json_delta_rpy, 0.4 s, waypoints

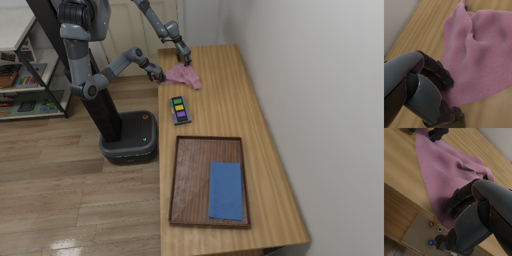R 319 -58 19, -8 0 -100, 100 -1 -8, 39, tips 17 19 123, 26 75 125, 6 75 124, -13 40 67. L 497 93 19, -5 5 -100, -73 68 8, 40, tips 17 -19 124, 26 -75 125, 6 -75 125, -13 -40 67. Base. Camera 437 -1127 953, 6 58 -81, 99 -11 -1

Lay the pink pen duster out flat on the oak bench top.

{"right": {"position": {"x": -2.5, "y": -10.0, "z": -1.2}, "rotation": {"roll": 0.1, "pitch": 0.3, "yaw": 5.1}, "grip": 0.42, "thumb": {"thumb_x": -0.4, "thumb_y": -0.7, "thumb_z": -0.2}, "index": {"index_x": 0.0, "index_y": 0.2, "index_z": 0.4}, "middle": {"middle_x": 0.0, "middle_y": 1.0, "middle_z": -0.1}, "ring": {"ring_x": -0.4, "ring_y": 0.0, "ring_z": 0.1}}, "left": {"position": {"x": -30.9, "y": 21.2, "z": -2.3}, "rotation": {"roll": 0.3, "pitch": 0.5, "yaw": 11.7}, "thumb": {"thumb_x": -0.1, "thumb_y": -0.1, "thumb_z": 0.0}, "index": {"index_x": -0.1, "index_y": 0.9, "index_z": 0.4}, "middle": {"middle_x": 0.0, "middle_y": 0.0, "middle_z": 0.1}, "ring": {"ring_x": -0.3, "ring_y": 0.6, "ring_z": 0.1}}}
